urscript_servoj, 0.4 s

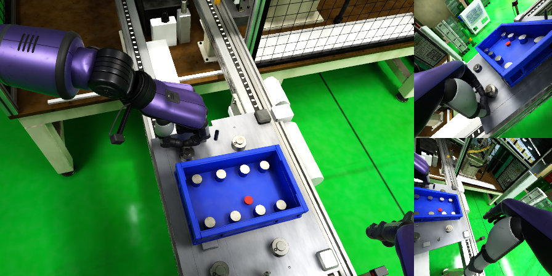R joints 6 117 9 133 86 -54 54, 597 -489 283, 0 0 -100, 100 0 0, 168, tips 26 -18 216, 37 182 218, 7 183 219, -22 184 213, -49 181 180. L joints 87 25 -92 92 70 -49 21, 808 -6 12, 1 0 -100, -62 78 -1, 0, tips 29 -71 196, 32 -93 199, 12 -78 113, -17 -74 100, -38 -72 91. Torso joints 405. Camera 382 -254 864, 48 20 -85, 48 -88 7
servoj([0.1032, 2.0359, 0.1537, 2.3204, 1.5092, -0.9393, 0.9494]) # right
rq_move(0) # right
set_thumb([0.026, -0.018, 0.216]) # right
set_index([0.037, 0.182, 0.218]) # right
set_middle([0.007, 0.183, 0.219]) # right
set_ring([-0.022, 0.184, 0.213]) # right
set_little([-0.049, 0.181, 0.180]) # right
servoj([1.5132, 0.4441, -1.6088, 1.6017, 1.2153, -0.8528, 0.3591]) # left
rq_move(255) # left
set_thumb([0.029, -0.071, 0.196]) # left
set_index([0.032, -0.093, 0.199]) # left
set_middle([0.012, -0.078, 0.113]) # left
set_ring([-0.017, -0.074, 0.100]) # left
set_little([-0.038, -0.072, 0.091]) # left
set_torso([0.405])

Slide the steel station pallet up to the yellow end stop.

servoj([0.1106, 2.0316, 0.1496, 2.3219, 1.5085, -0.9408, 0.9480]) # right
servoj([1.5145, 0.3726, -1.6249, 1.7038, 1.1054, -0.9047, 0.5490]) # left
set_thumb([0.030, -0.074, 0.194]) # left
set_index([0.033, -0.088, 0.196]) # left
set_middle([0.011, -0.077, 0.113]) # left
set_ring([-0.018, -0.074, 0.100]) # left
set_little([-0.037, -0.072, 0.091]) # left
set_torso([0.404])
